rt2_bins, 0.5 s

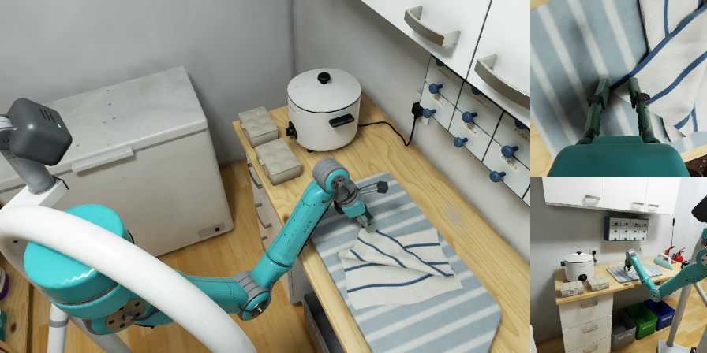R 846 -355 942, 18 -45 -87, -90 -43 3, 33. Camera 133 -453 1907, 59 35 -73, 42 -90 -9

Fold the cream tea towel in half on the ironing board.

0 122 125 129 127 128 127 205
